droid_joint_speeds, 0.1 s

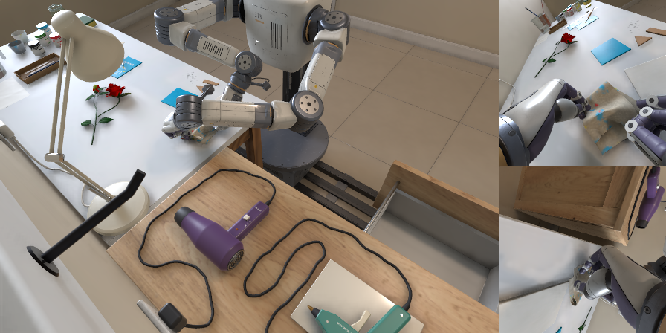R joints 98 0 -98 100 -125 97 -147, 503 60 769, 36 -66 -66, 68 67 -30, 7, tips 15 31 124, 15 62 125, 6 43 74, -10 40 66, -22 40 59. L joints 75 20 -60 67 100 -81 -36, 599 18 765, -18 -7 -98, -14 99 -4, 0, tips 15 -55 122, 24 -50 125, 5 -38 120, -10 -43 56, -22 -41 51. Torso joints 441. Base. Camera 955 670 1445, -43 -45 -78, -65 76 -8

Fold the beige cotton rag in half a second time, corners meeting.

[0.01, 0.02, 0.00, 0.12, 0.01, 0.05, 0.08, 0.92, 0.000, 0.000, 0.000, 0.000, 0.000, 0.000, 0.000, 0.000, 0.000, 0.000, 0.000, 0.000, 0.000, 0.000, 0.000, 0.00, 0.00, 0.00, 0.00, 0.00, 0.00, 0.00, 1.00, 0.000, 0.000, 0.000, 0.000, 0.000, 0.000, 0.000, 0.000, 0.000, 0.000, 0.000, 0.000, 0.000, 0.000, 0.000, -0.001, 0.000, 0.000, 0.00]
